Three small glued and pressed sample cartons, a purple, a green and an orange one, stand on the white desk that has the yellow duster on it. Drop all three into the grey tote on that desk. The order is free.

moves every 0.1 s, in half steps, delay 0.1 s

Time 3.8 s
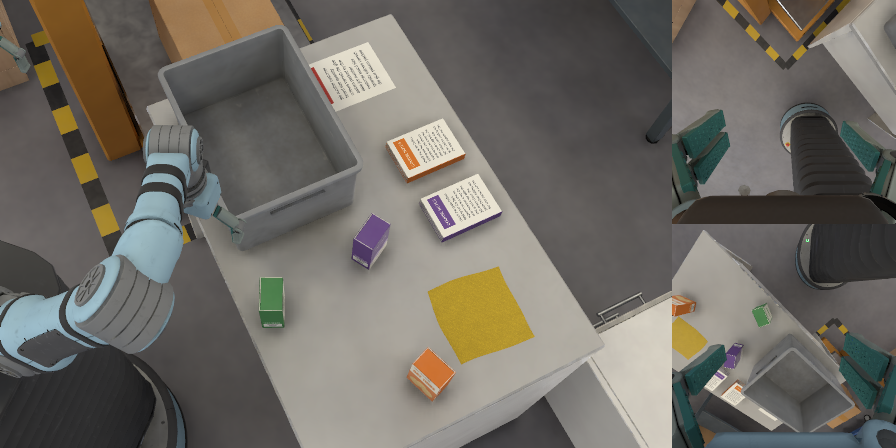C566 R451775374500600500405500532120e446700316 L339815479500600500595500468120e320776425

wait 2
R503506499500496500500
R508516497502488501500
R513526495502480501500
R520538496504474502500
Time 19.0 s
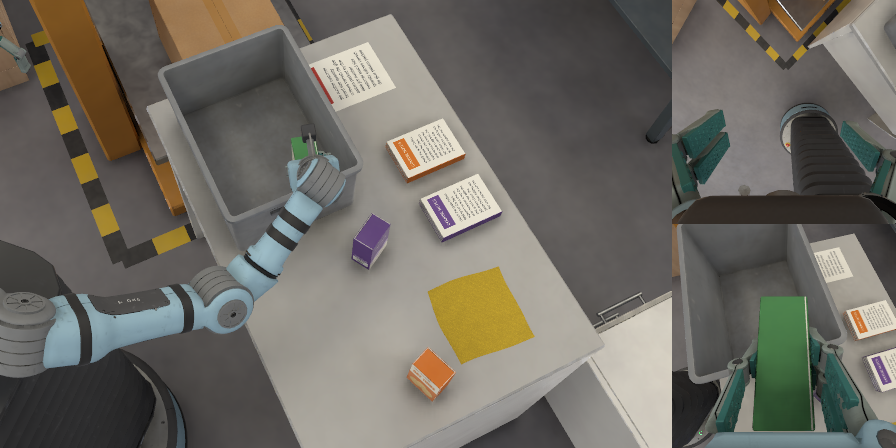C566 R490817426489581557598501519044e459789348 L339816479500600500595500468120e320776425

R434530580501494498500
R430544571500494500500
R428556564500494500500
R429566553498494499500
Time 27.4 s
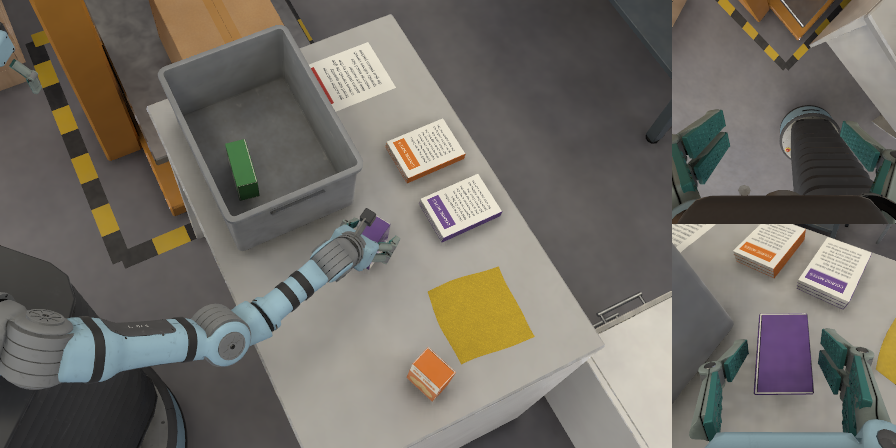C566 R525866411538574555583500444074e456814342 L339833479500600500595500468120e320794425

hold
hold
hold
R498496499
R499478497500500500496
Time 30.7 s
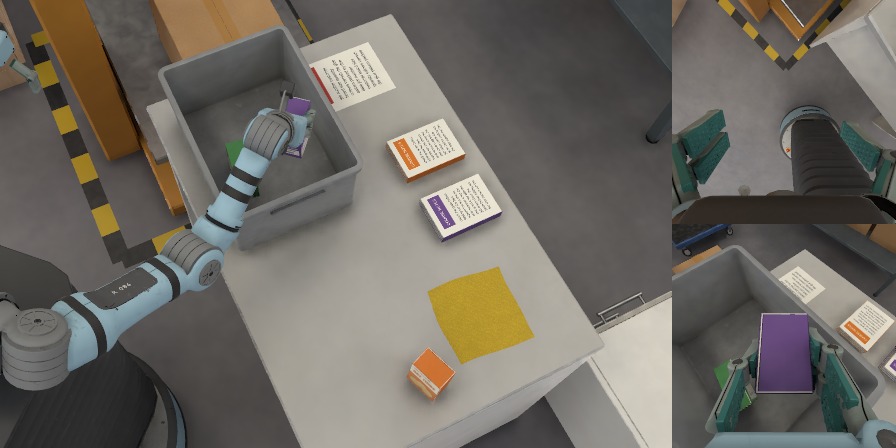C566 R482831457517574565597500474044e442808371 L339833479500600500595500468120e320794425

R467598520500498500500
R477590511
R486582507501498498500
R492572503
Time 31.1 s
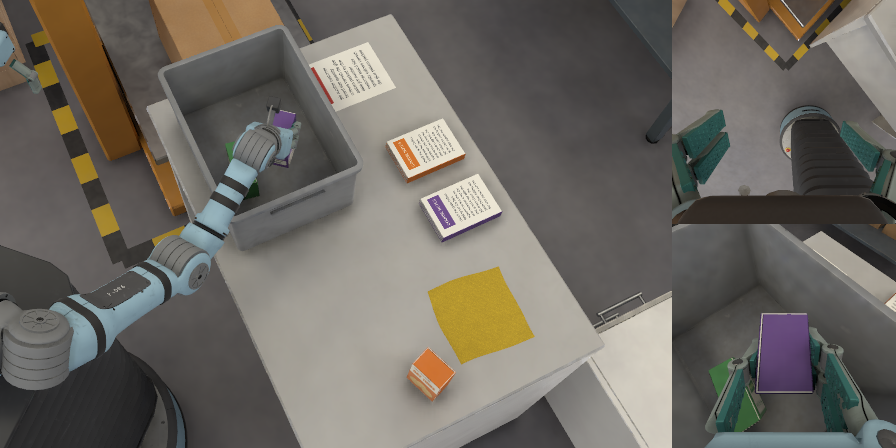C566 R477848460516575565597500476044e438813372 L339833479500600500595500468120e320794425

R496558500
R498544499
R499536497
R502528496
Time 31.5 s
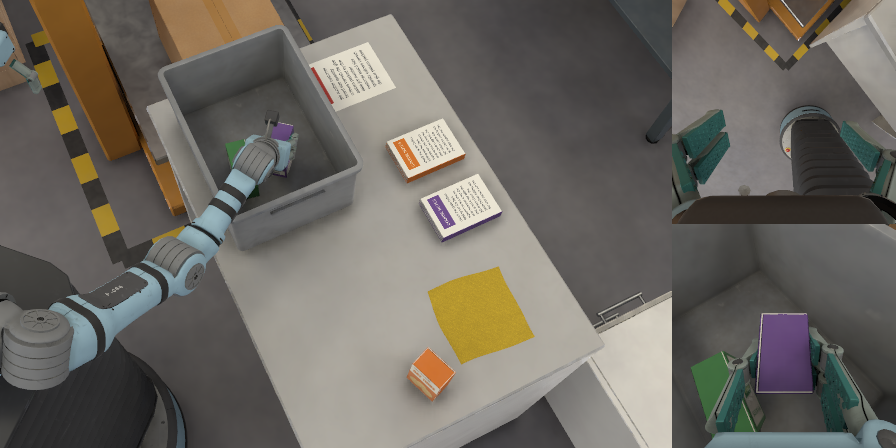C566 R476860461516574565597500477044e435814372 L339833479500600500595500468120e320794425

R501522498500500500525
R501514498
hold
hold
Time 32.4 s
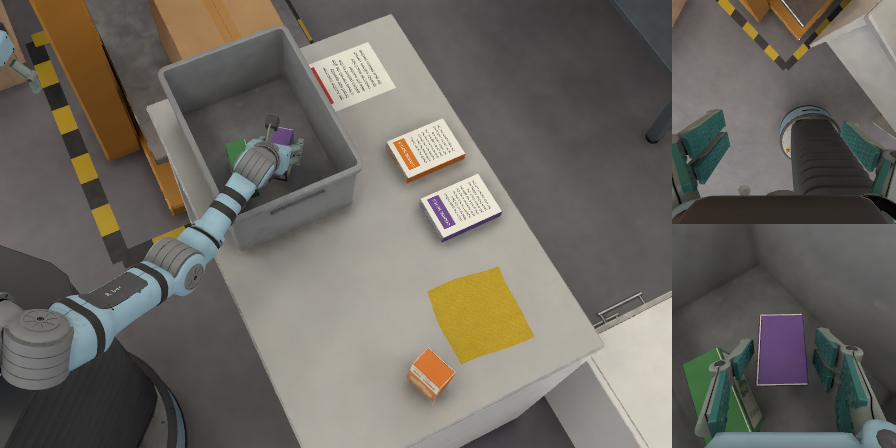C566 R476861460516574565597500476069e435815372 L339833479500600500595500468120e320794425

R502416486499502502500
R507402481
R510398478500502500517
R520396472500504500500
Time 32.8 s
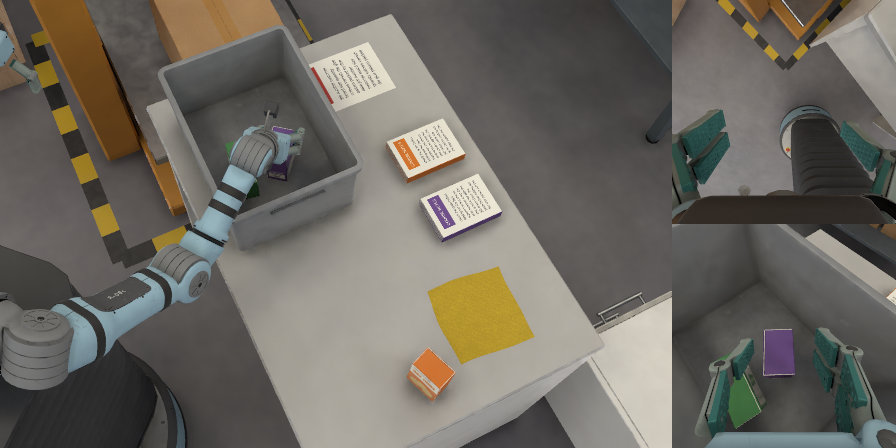C566 R477843457517574565597500475069e438816369 L339833479500600500595500468120e320794425

R530404463499508502531
R547420451499510502500
R561438440499512502523
R572462430499516502500
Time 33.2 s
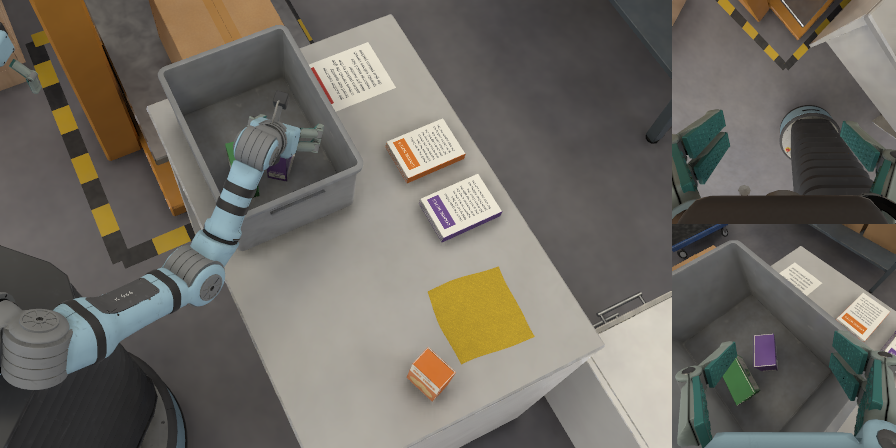C566 R486823446522574563595500468110e447810365 L339833479500600500595500468120e320794425

R576486423499518502500
R578506417497518501500
R576518418498518499500
R574526417498518499500
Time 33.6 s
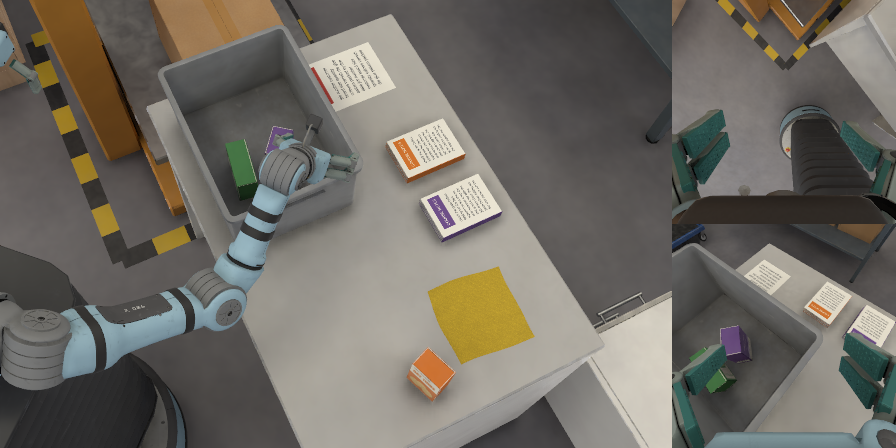C566 R502823430529575560590500456120e456809351 L339833479500600500595500468120e320794425

R569528418498518499500
R568532415497516501500
R566532414498516499500
R564532415500516500500
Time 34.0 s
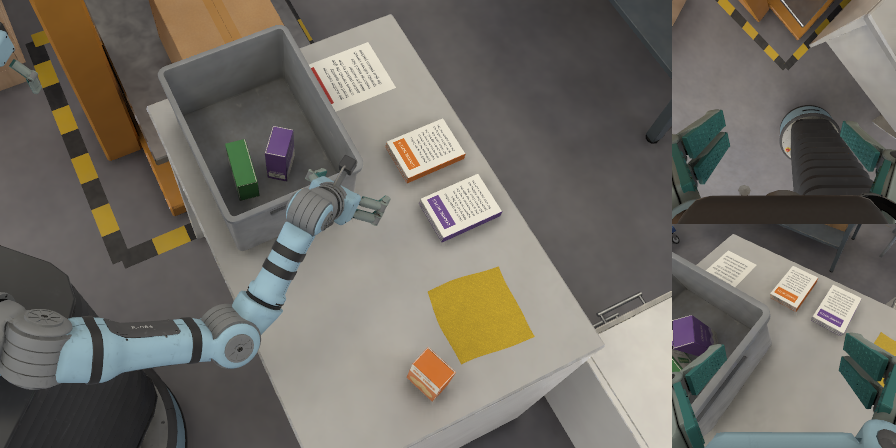C566 R515829415535575556585500447120e461808339 L339833479500600500595500468120e320794425

R562532414500516500500
R559532411498516499500
R557530410498516499500
R556528407497516501500
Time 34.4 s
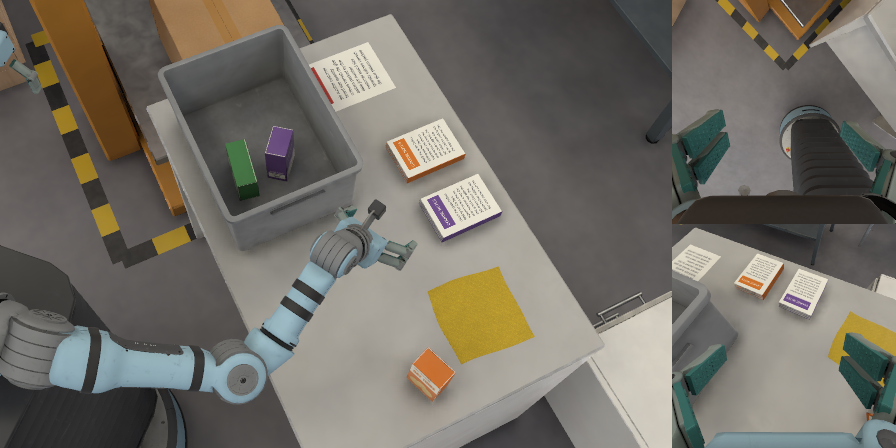C566 R529837395541575551577501437120e466802321 L339833479500600500595500468120e320794425

R557526405497514501500
R554526408498514499500
R551524405498514499500
R549522404498516499500
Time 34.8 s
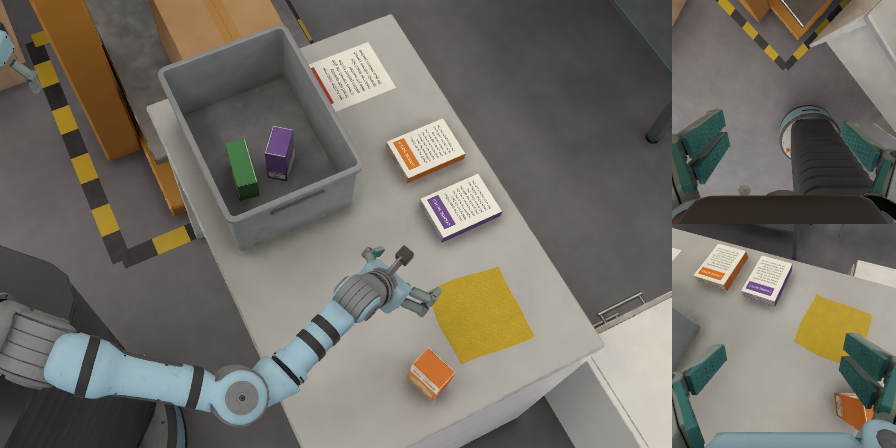C566 R540842377545576547572501430120e467797313 L339833479500600500595500468120e320794425

R550520402498514499500
R547520405497514501500
R542518405497514501500
R533516419496512498500
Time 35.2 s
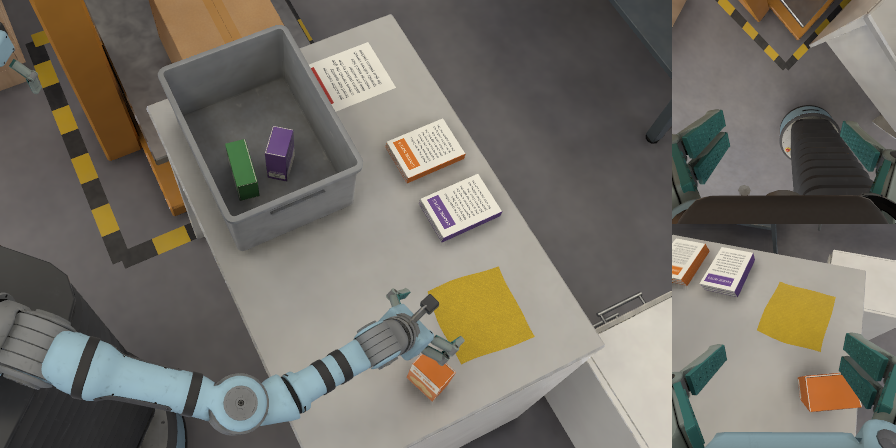C566 R550846357549576543565501424120e467792309 L339833479500600500595500468120e320794425

R528514431496510498500
R517512453
R507512475497504501500
R501510489
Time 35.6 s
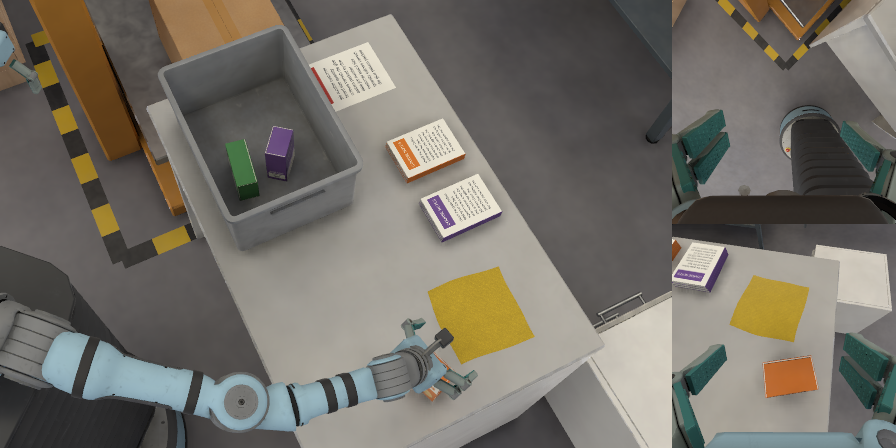C566 R555848344552576540560500420120e468793310 L339833479500600500595500468120e320794425

hold
R500500500
hold
hold
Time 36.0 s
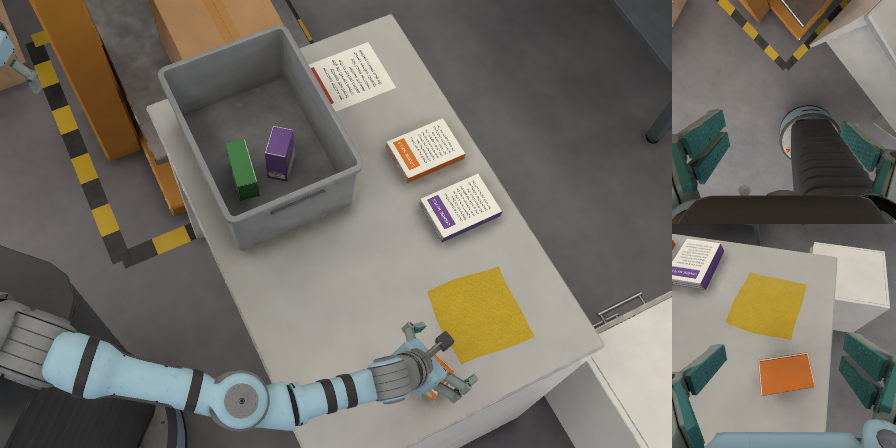C566 R555849344552577538560500420120e468793310 L339833479500600500595500468120e320794425

R500504500504500497500
R498514499506498492500
R495530496510498487500
R494544493513498482500
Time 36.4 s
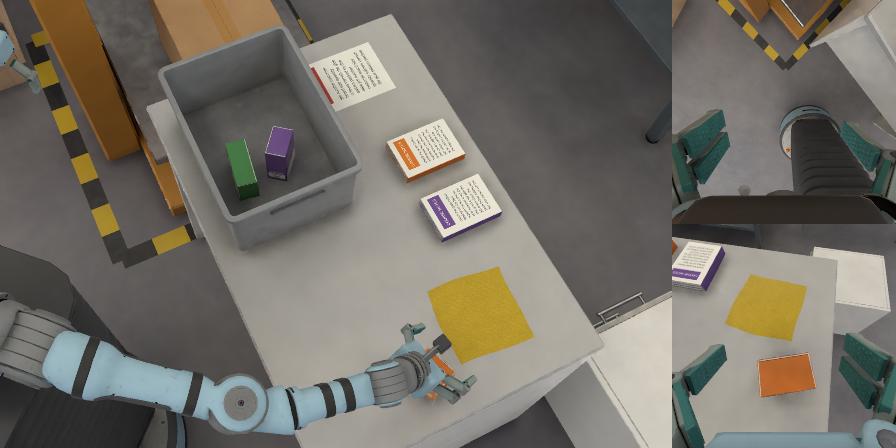C566 R555851344554573541560500420120e467794309 L339833479500600500595500468120e320794425

R493552490512500484500
R490556489509500486500
R491546491506500492500
R492534494504500495500
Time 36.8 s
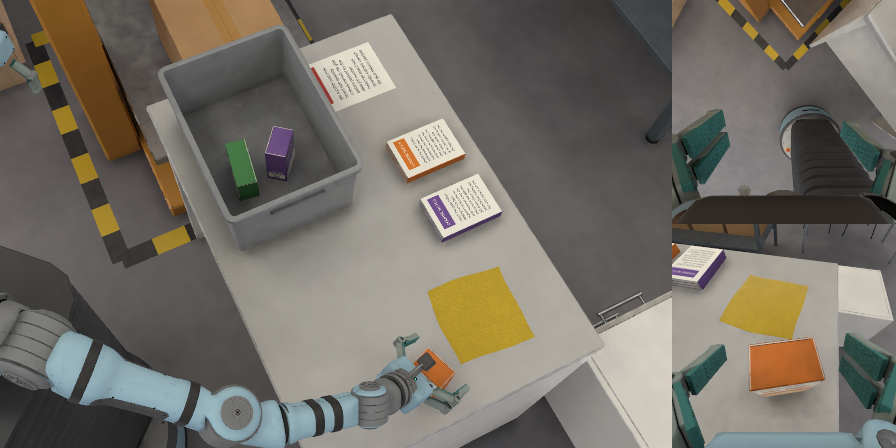C566 R553863341561563547561500421120e463803307 L339833479500600500595500468120e320794425

R495522497504502497500
R496514498
R498508499501500498500
hold
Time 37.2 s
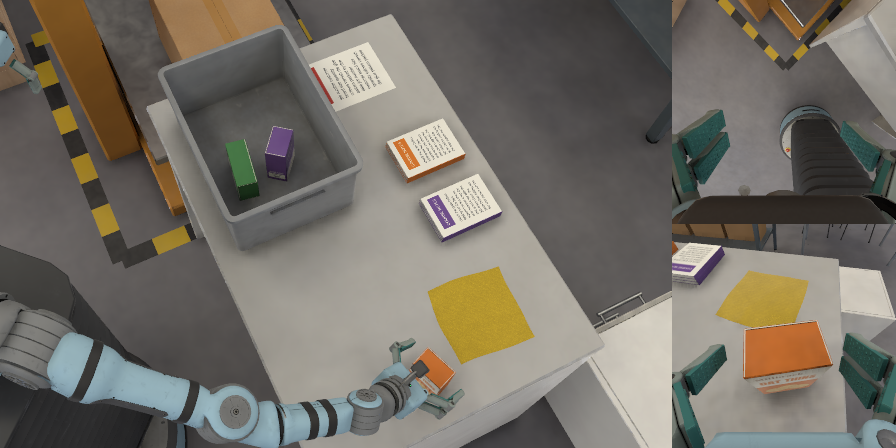C566 R553866341563562548561500420120e462805308 L339833479500600500595500468120e320794425

hold
R500500500500500500460
R500498500500500500460
R500498500500500500460
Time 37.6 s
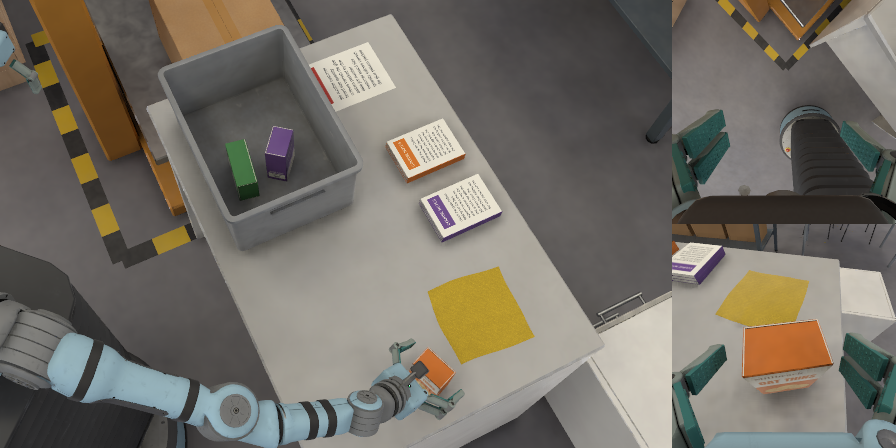C566 R553867341563561548561500421113e462806309 L339833479500600500595500468120e320794425

R500500500500500500460
R500500500500500500469
hold
hold
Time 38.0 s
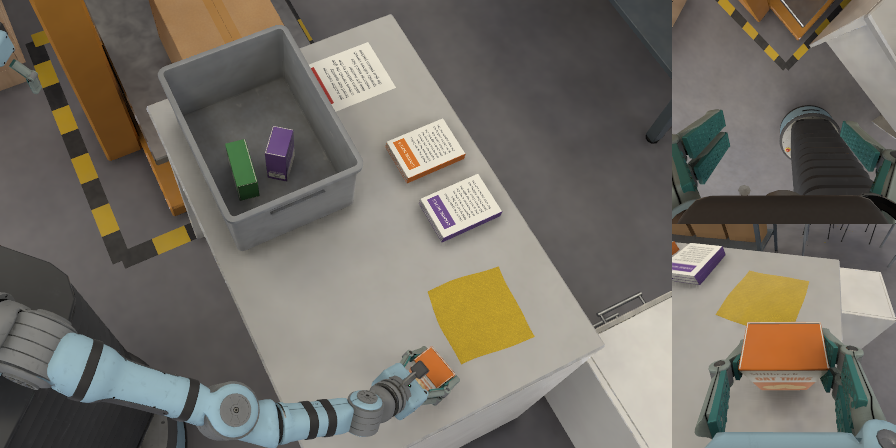C566 R553866341563561548561500421069e462806309 L339833479500600500595500468120e320794425

hold
R500498500500500500496
R501486503
R499470511500498500500
R497450530500494500500
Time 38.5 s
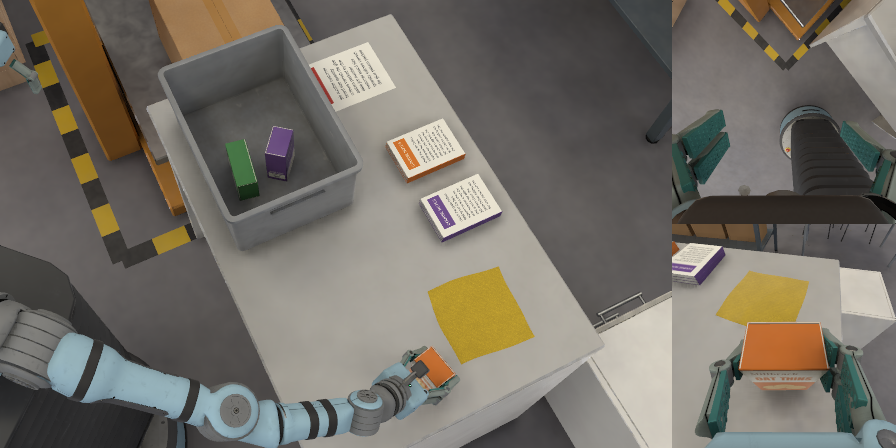C566 R553866341563561548561500421069e462805308 L339833479500600500595500468120e320794425

R497434549500490500500
R495428564500488500500
R494432570502486501500
R494446561502488501500
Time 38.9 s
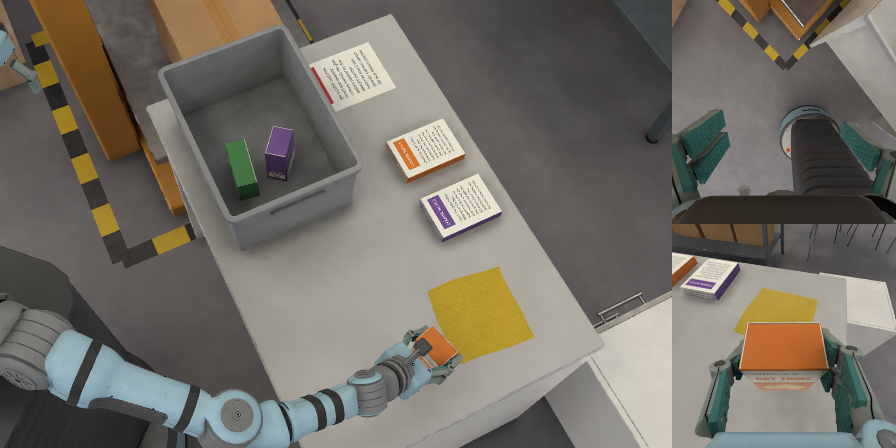C566 R552852352560562551566499425069e466794303 L339833479500600500595500468120e320794425

R495462544503490499500
R495478524501494498500
hold
R499498502
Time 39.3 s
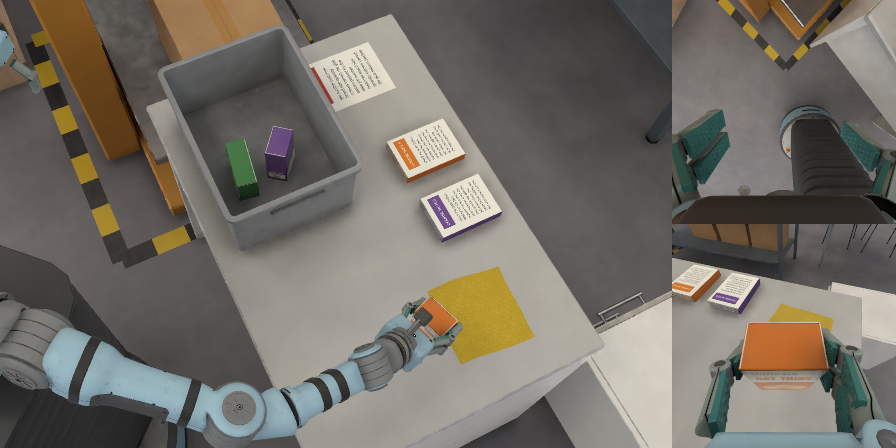C566 R551845360557561555570500428069e466792304 L339833479500600500595500468120e320794425

hold
hold
R496484518500496500500
R492468540500492500500
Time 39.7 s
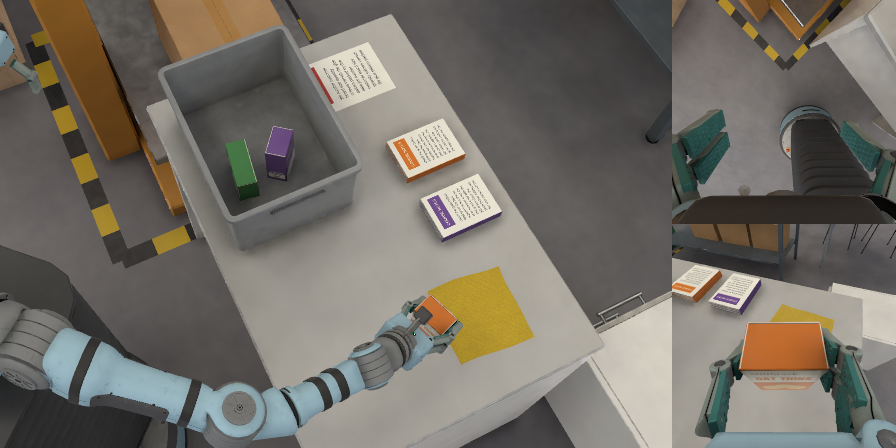C566 R551845360557561555570500428069e466792304 L339833479500600500595500468120e320794425

R485452566500488500500
R479444583502484501500
R475440592503482499500
R471442597503480499500
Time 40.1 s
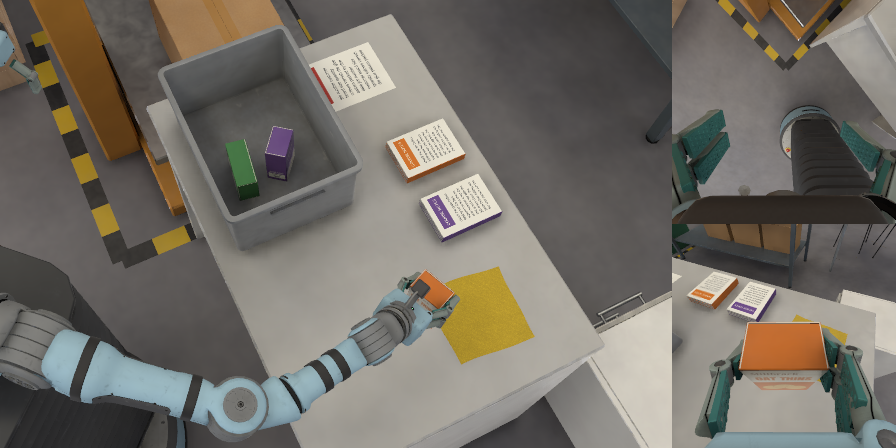C566 R549836372552562559575500434069e467791308 L339833479500600500595500468120e320794425

R466446597503480499500
R462450597503480499500
R456452599503480499500
R452456599503480499500
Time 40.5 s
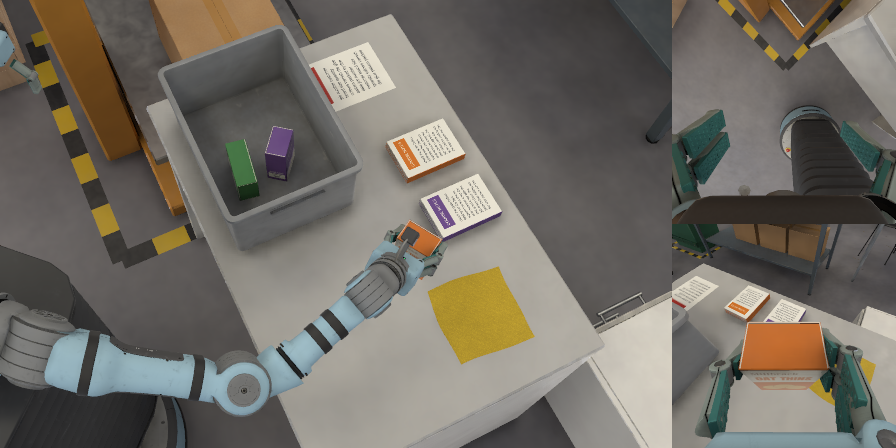C566 R542825392543562566584500445069e468796319 L339833479500600500595500468120e320794425

R448460597501480498500
R445464596500480500500
R441470594502480501500
R437474592502480501500
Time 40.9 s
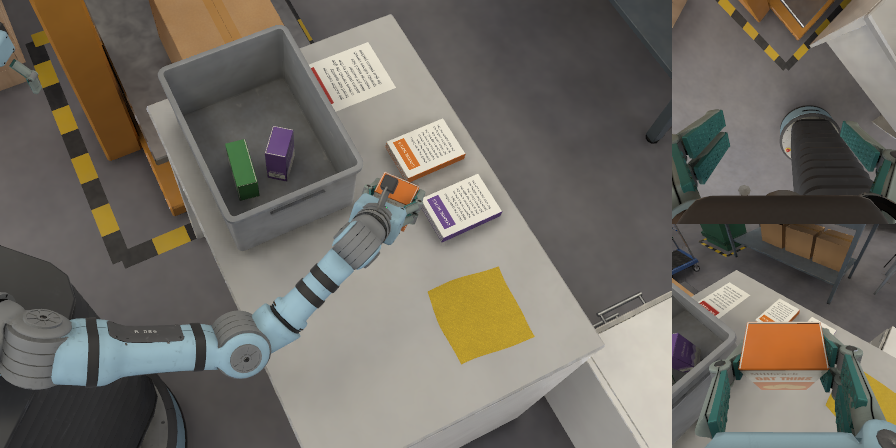C566 R531817412534562571591500458069e466798335 L339833479500600500595500468120e320794425

R434478590502480501500
R431484587500482500500
R425490586500482500500
R422494583502482501500
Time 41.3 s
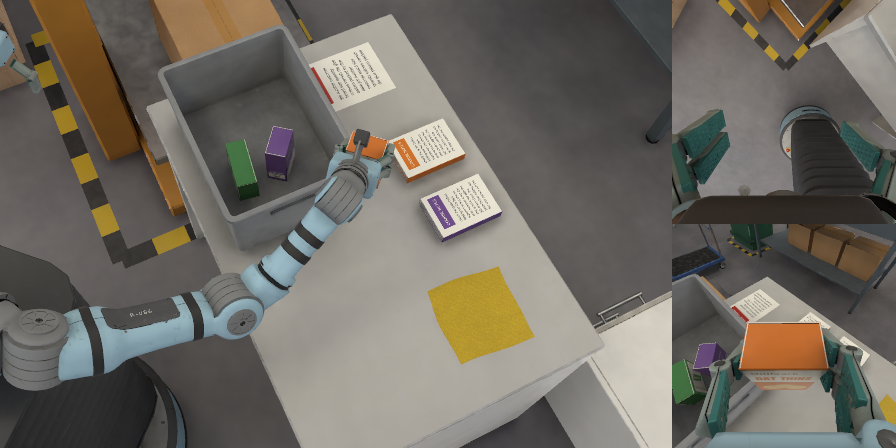C566 R517813432523562575596500471069e462798351 L339833479500600500595500468120e320794425

R417498583502480501500
R417504578500482500500
R414510575500482500500
R414514570500482500500
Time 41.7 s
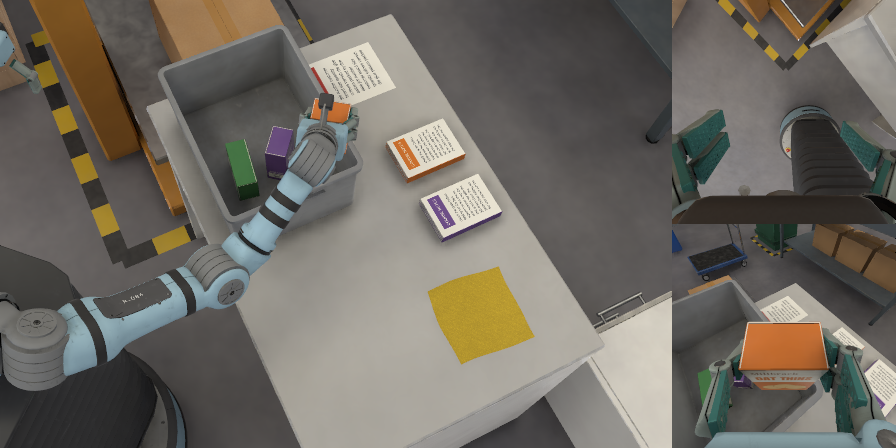C566 R498813451512562577599500485069e453799366 L339833479500600500595500468120e320794425

R411522569500482500500
R411526564499486502500
R410532560499486502500
R410536555500486500500
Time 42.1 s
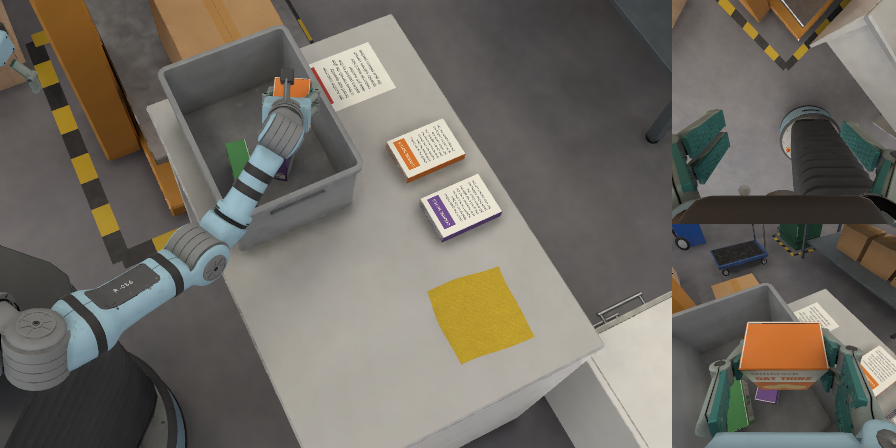C566 R479818466503563578600500497069e443801375 L339833479500600500595500468120e320794425

R413544550500486500500
R412552547499488502500
R414558542498490499500
R420566535498490499500
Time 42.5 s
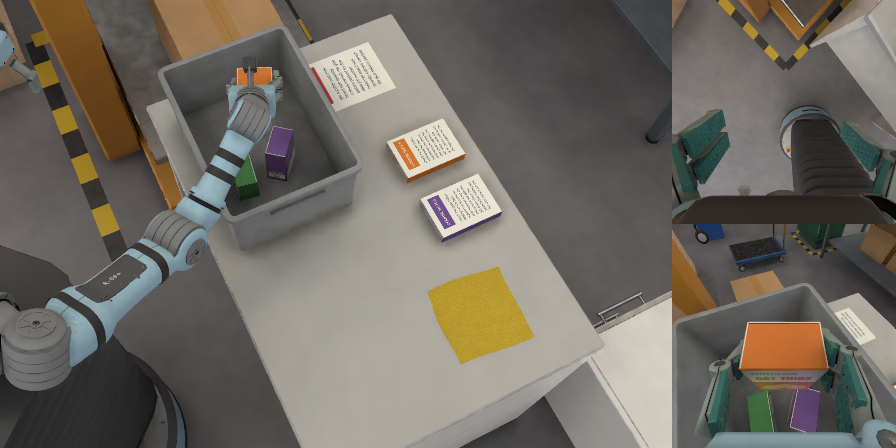C566 R462826475496563577600500506069e436803380 L339833479500600500595500468120e320794425

R432574528500492500500
R447574519499494502500
R469562510
R488544503
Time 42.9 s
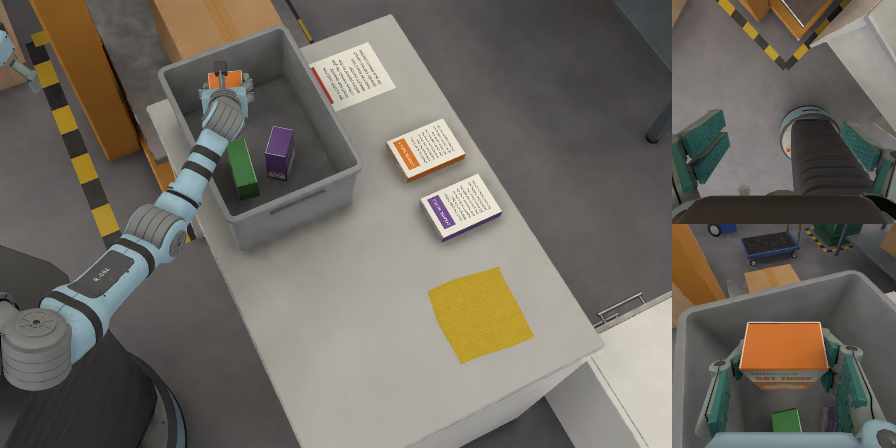C566 R447841482491564576599500512069e428805383 L339833479500600500595500468120e320794425

R498524499500500500500
hold
hold
R501500498
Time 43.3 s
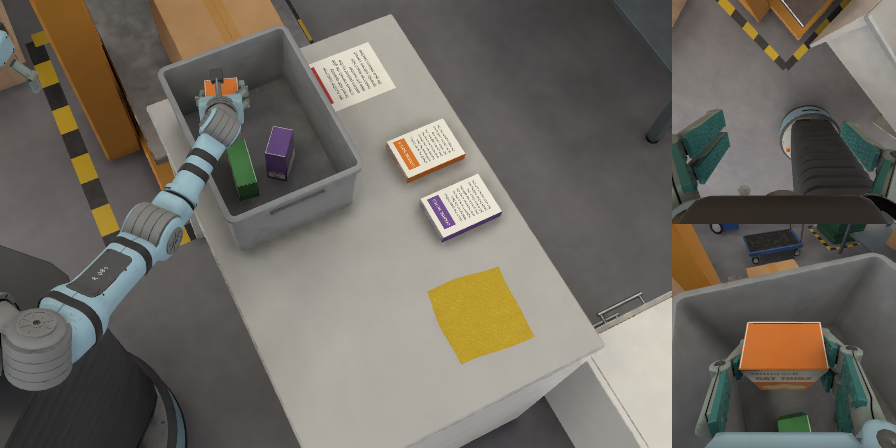C566 R446847482490564576599500512069e427805384 L339833479500600500595500468120e320794425

hold
R501510498e500510500 L500510500e500510500
R501524498e500526500 L500526500e500526500
R500542500e500540500 L500542500e500540500
R500552500e499544502 L500550500e500550500
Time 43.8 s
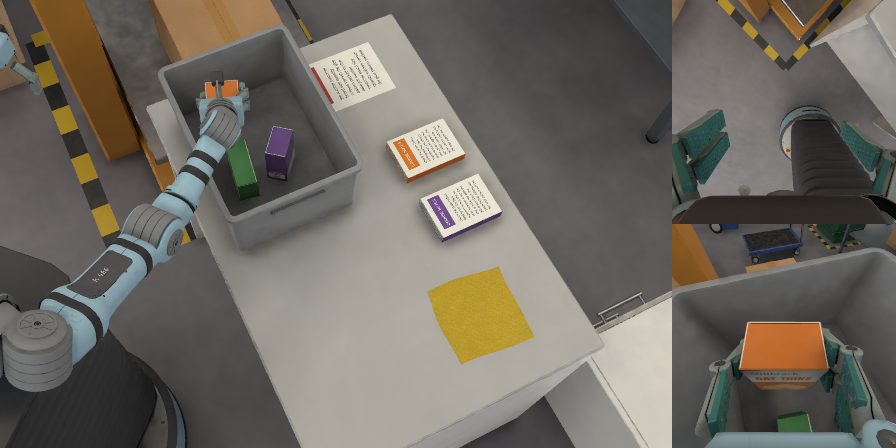C566 R446849482490564576599500512069e427807384 L339836479500600500595500468120e320796425

R499552502e499540502 L500550500e498548499
R500546500e499538502 L500546500e500544500
R501538498e500540500 L498540499e500542500
R501530498e500542500 L500530500e499536502
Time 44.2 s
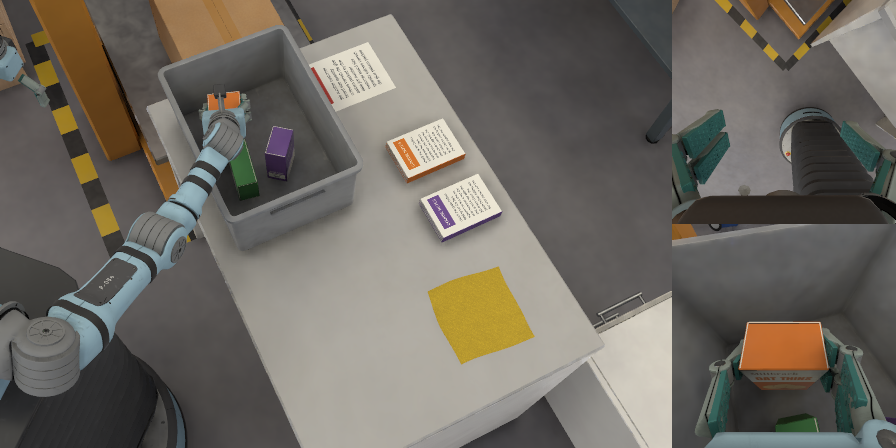C566 R446860482490564576599500512069e427816384 L339846479500600500595500468120e320806425

Re500534500 L500514500e501524503
hold
hold
hold
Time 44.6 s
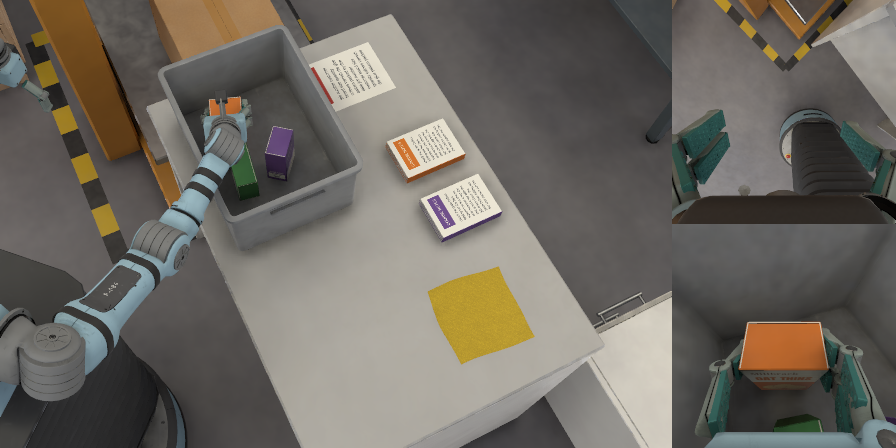C566 R446864482490564576599500512069e427823384 L339850479500600500595500468120e320811425

hold
R500502500500500500525
hold
hold
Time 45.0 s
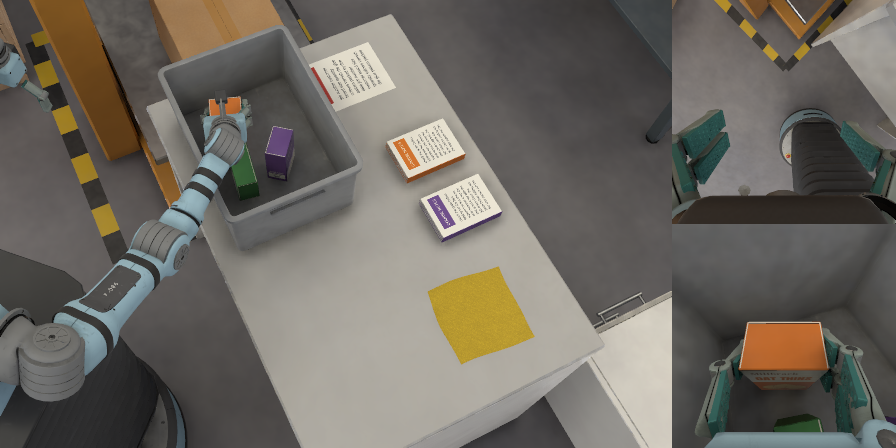C566 R446864482490564576599500512071e427822384 L339850479500600500595500468120e320811425

hold
hold
hold
R499486497
R500466496
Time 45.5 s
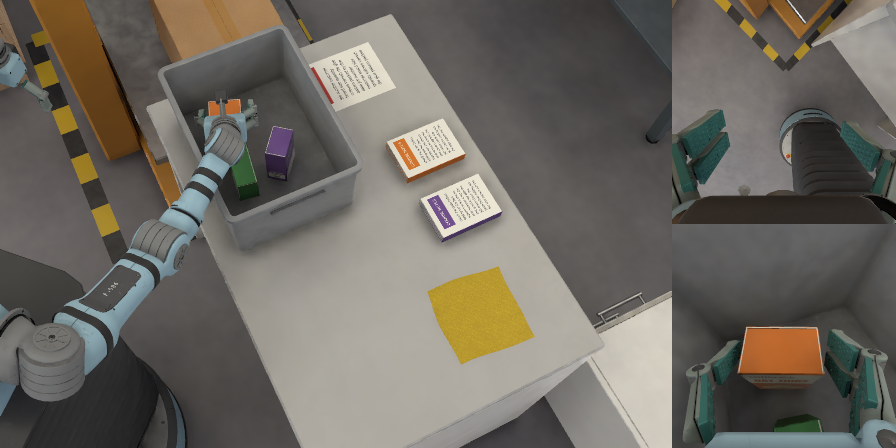C566 R446864482490564576599500512094e427823384 L339850479500600500595500468120e320811425

R501442494
R501420489
R500404485
R501394483500500500526
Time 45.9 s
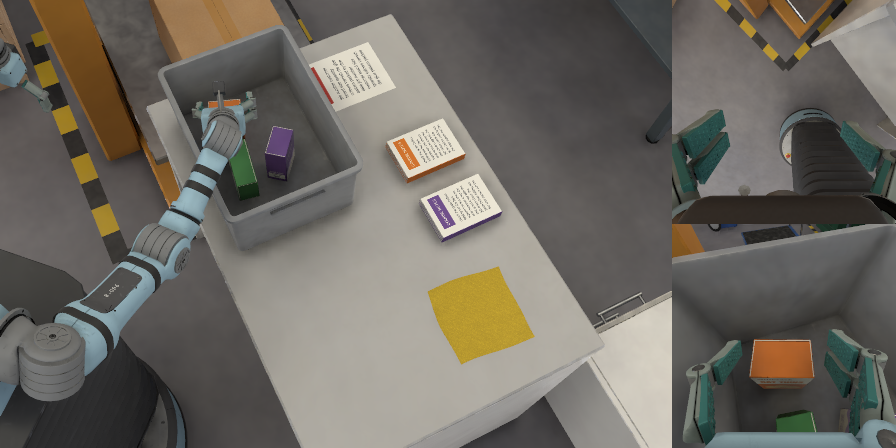C566 R446853481491564576599500512094e427824383 L339850479500600500595500468120e320811425

R501392478
R502396477
R503410475
R504428478
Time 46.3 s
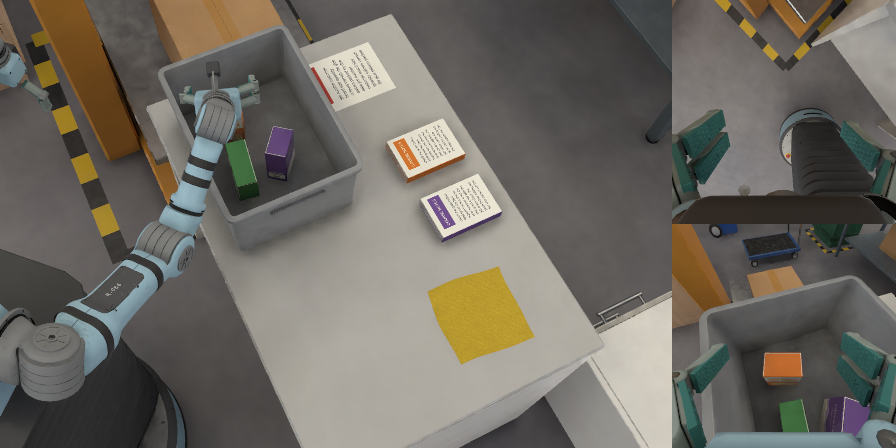C566 R446828476492564577599500511120e430819383 L339850479500600500595500468120e320811425

R502446481
R501464487
R501482494
hold
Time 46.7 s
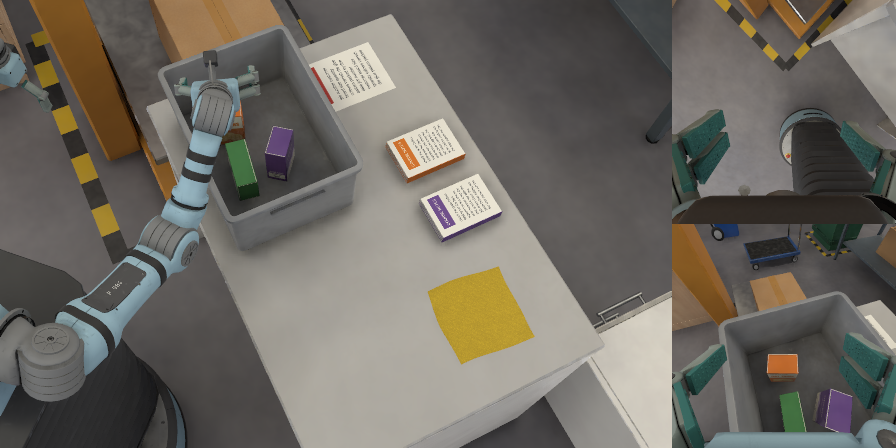C566 R447819472491564576599500512120e432817384 L339850479500600500595500468120e320811425

hold
hold
hold
hold
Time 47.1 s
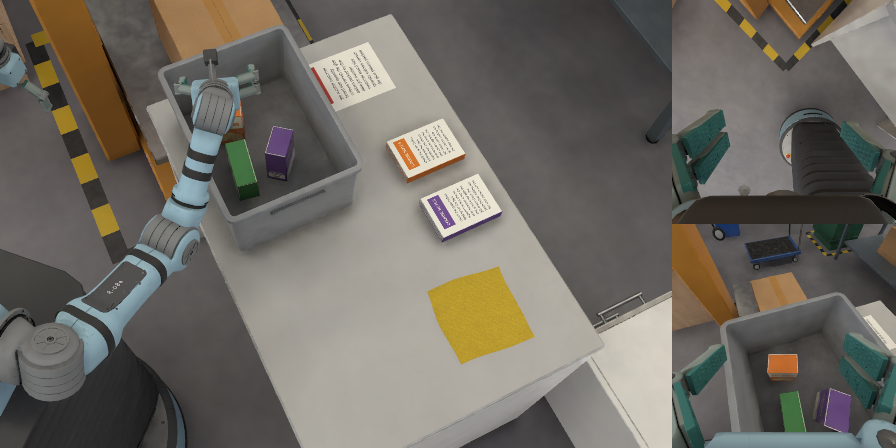C566 R447818472491564576599500512120e432816384 L339850479500600500595500468120e320811425

hold
hold
hold
hold
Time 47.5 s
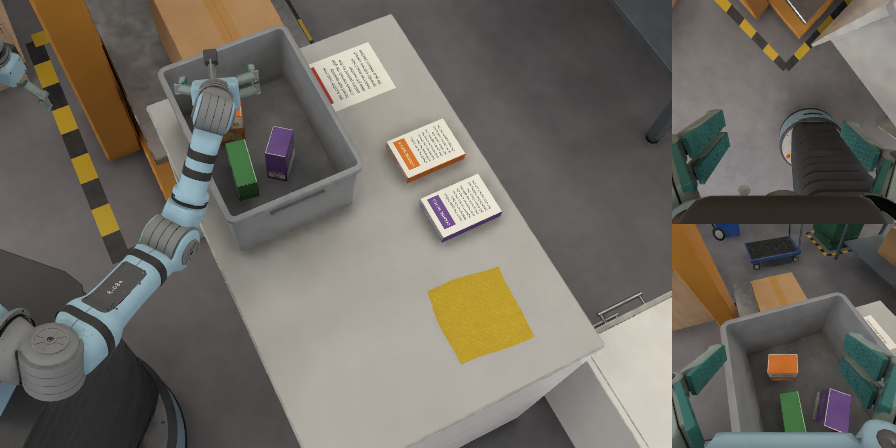C566 R447818472491564576599500512120e432816384 L339850479500600500595500468120e320811425

done
